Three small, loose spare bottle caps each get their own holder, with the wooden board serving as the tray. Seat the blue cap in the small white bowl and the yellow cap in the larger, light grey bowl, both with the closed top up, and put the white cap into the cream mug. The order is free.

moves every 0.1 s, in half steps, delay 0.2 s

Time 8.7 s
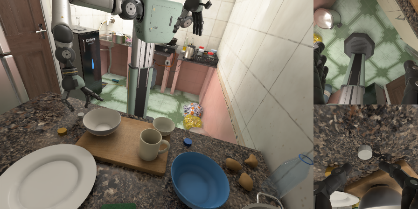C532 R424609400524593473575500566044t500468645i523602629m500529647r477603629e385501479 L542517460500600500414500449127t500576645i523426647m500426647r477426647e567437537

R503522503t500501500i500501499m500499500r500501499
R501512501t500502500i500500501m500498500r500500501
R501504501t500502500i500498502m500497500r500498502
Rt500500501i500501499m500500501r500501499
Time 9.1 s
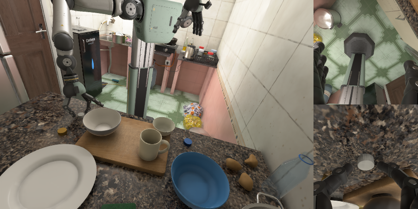C532 R425618399524593473575500566038t500470644i523601630m500526646r477601630e385508478 L542517459500600500414500449127t500576645i523426647m500426647r477426647e567437537

Rt500501500m500502500
Rt500501500m500499500
Rt500505500i500501499m500495500r500501499
Rm500495500
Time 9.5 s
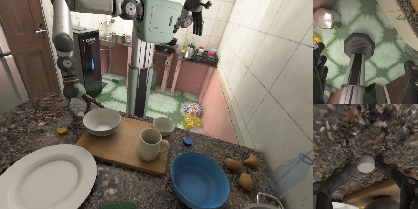C532 R425618398524593473576500566037t500471645i523601630m500525647r477601630e385509478 L542517460500600500414500449127t500576645i523426647m500426647r477426647e567437538

Rt500505500m500495500
Rt500505500m500495500
Rt500505500m500495500
R500496503t500501499m500497499
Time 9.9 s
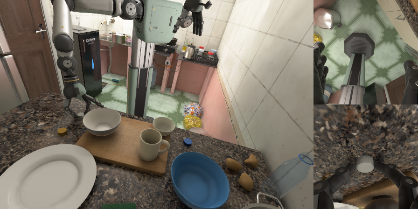C532 R425618398524593473576500566029t500475645i523602629m500521647r477602629e385509478 L542517459500600500414500449127t500576645i523426647m500426647r477426647e567437537

R500486503t500502499i500498502m500496498r500498502
R500474503i500497503r500497503
R503454503t500504499i500496503m500495498r500496503
R506438500499502501500i500495504m500495499r500495504
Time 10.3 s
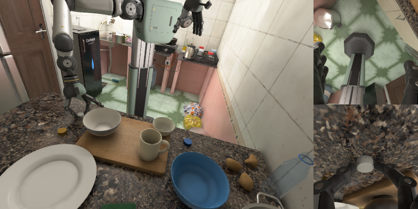C532 R425618398524593473576500566027t500476645i523602629m500520647r477602629e385508478 L542517459500600500414500449127t500576645i523426647m500426647r477426647e567437537

R513432496497504500500i500495504r500495504
R519434493
R517448495i500497503r500497503
R513466496
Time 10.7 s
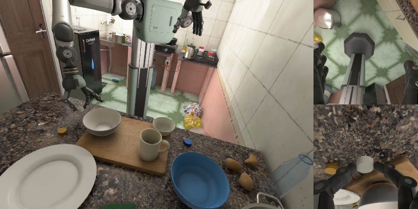C532 R426606398523593471577501564026t500476645i523597633m500520646r477597633e385500479 L542517460500600500414500449127t500576645i523426647m500426647r477426647e567437537

R507484499i500497502r500497502
R503494503i500499501r500499501
hold
Ri500499500r500499500
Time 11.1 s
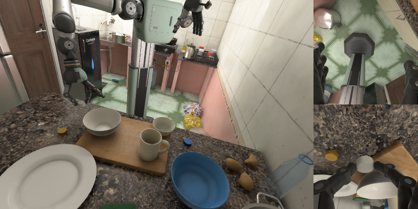C532 R429599396523593471577501564026t500476645i523594636m500520647r477594636e385498479 L542517459500600500414500449127t500576645i523426647m500426647r477426647e567437537

Ri500502498r500502498
hold
R504492501499502499500i500500499r500500499
R513480496
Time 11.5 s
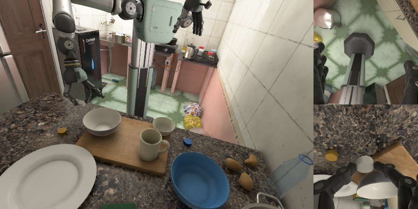C532 R429599396523593471577501564026t500476645i523593637m500520647r477593637e385498479 L542517460500600500414500449127t500576645i523426647m500426647r477426647e567437537

R529464486
R550448474499502499500
R566442465497506500500
R571450462497506500500
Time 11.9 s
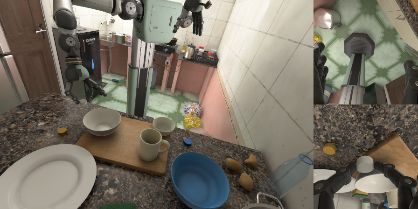C532 R433593393524593470577500563026t500476645i523593636m500520647r477593636e385500479 L542517460500600500414500449127t500576645i523426647m500426647r477426647e567437537

R579462461499506499500
R590466455497506497500
R597472451496504499500e586544431
R599478450496504499500e581508434
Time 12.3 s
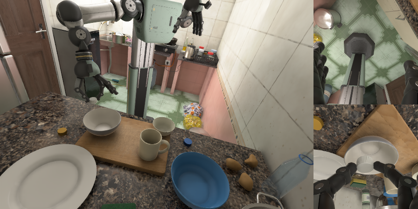C532 R449584384524592468580500560026t500476645i523593636m500520647r477593636e393524470 L542517459500600500414500449127t500576645i523426647m500426647r477426647e567437537

R600482448496506499500e579490438
R597488448496506499500e576482446
R597494448496506499500e582478449
R596498447494506497500e589486454
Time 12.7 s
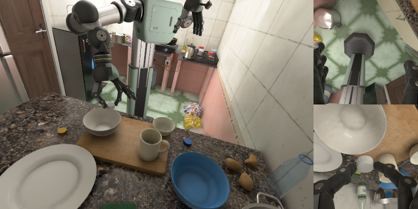C532 R471580372524591465582500557026t500476645i523593636m500520647r477593636e410528457 L542517460500600500414500449127t500576645i523426647m500426647r477426647e566438538

R596502447494506497500e597496459
R597508448496506499500
R593512452496504499500
R580514459
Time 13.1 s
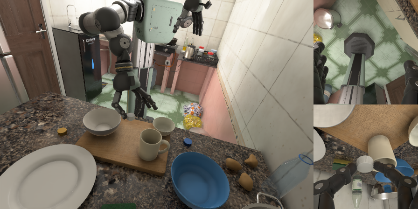C532 R491581360524589462585500553026t500476645i523593636m500520647r477593636e429525447 L542517459500600500414500449127t500576645i523426647m500426647r477426647e566437538

R561514469496502499500
R539512482
R521510493499502499500
hold
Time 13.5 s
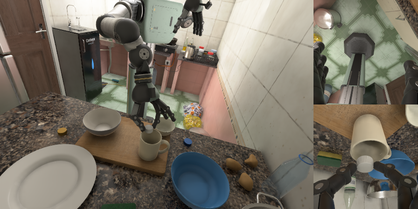C532 R507584351524588460585500552026t500476645i523593636m500520647r477593636e449523442 L542517459500600500414500449127t500576645i523426647m500426647r477426647e566437538

hold
hold
R501498504
hold
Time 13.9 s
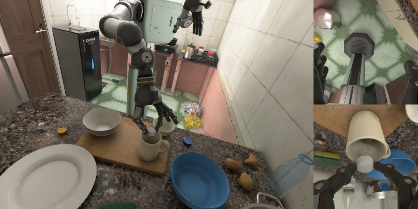C532 R509585350524588460586500551026t500476645i523593636m500520647r477593636e452523442 L542517460500600500414500449127t500576645i523426647m500426647r477426647e566437538

R501500504
R504506504
R504516504
R504524504
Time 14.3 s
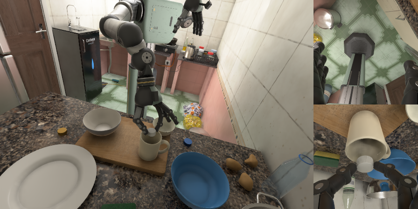C532 R509586349524588460586500551026t500476645i523593636m500520647r477593636e452524442 L542517459500600500414500449127t500576645i523426647m500426647r477426647e566437538

R501526504
R501518504
R501508504t500502500m500497499
R500502506t500501500m500499500
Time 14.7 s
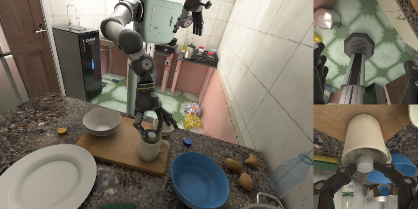C532 R510591349524588460586500551026t500476645i523593636m500520647r477593636e453526442 L542517459500600500414500449127t500576645i523426647m500426647r477426647e566437538

R500500506t500499500m500501500
hold
Rt500499500m500501500
Rt500498500m500501500
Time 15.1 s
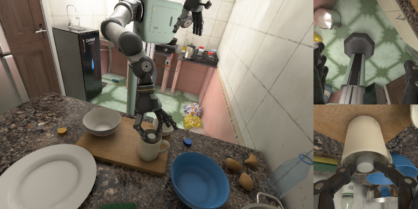C532 R510592349524588460586500551028t500475645i523593636m500521647r477593636e453526442 L542517460500600500414500449127t500576645i523426647m500426647r477426647e566437538

Rt500498500m500502500
hold
Ri500504497m500503500r500504497
Ri500505497r500505497
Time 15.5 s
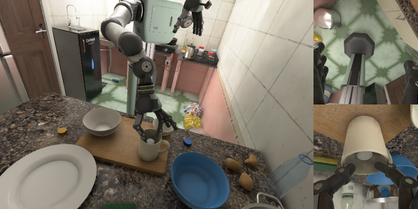C532 R510592349524588460586500551031t500474645i523593636m500522647r477593636e454527442 L542517459500600500414500449127t500576645i523426647m500426647r477426647e566437538

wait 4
R500496506
hold
R500498506t500501500i500501499r500501499
R500498506i500503498r500503498
